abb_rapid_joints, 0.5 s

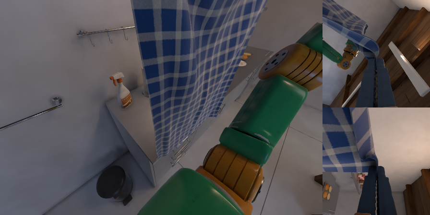R joints 165 61 -52 62 -146 98 -102, 217 -545 1612, 79 -61 5, -6 0 100, 2. L joints 116 15 -43 89 110 -38 -37, 240 -130 1601, -3 -98 19, 65 12 75, 2. Torso joints 931. Head -42 45. Camera 112 -58 1503, 52 -47 -71, -67 -74 0
T_ROB_R: MoveAbsJ [164.6,61.1,-52.0,61.8,-146.5,98.1,-102.2], vmax, fine, tool0;
T_ROB_R: g_MoveTo 1.9;
T_ROB_L: MoveAbsJ [116.4,14.7,-42.8,88.8,109.6,-38.4,-37.4], vmax, fine, tool0;
T_ROB_L: g_MoveTo 1.9;
Set_torso [931.5];
Set_head [-42.1,45.0];

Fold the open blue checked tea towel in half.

T_ROB_R: MoveAbsJ [164.5,61.2,-52.0,62.0,-146.5,98.1,-102.2], vmax, fine, tool0;
T_ROB_R: g_MoveTo 2.4;
T_ROB_L: g_MoveTo 2.9;
Set_head [-41.9,44.9];
